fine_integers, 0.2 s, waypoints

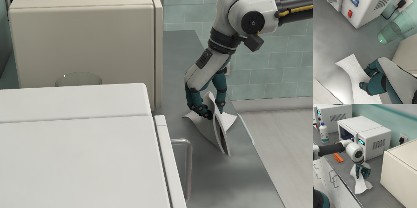R 382 -570 62, -29 -5 -96, 94 17 -29, 7, tips 15 36 125, 20 58 125, 5 57 125, -13 57 122, -27 59 109. Camera 598 287 565, -9 -87 -49, -99 11 0
38198,-57009,6160,-18777,-22537,3376,683,1482,3611,12487,2050,5846,12463,454,5743,12530,-1274,5708,12181,-2745,5865,10934

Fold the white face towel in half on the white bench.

35038,-57666,7473,-17629,-21135,5664,0,1580,4502,12178,2050,5604,12363,452,5438,12429,-1273,5312,12180,-2743,5468,10934
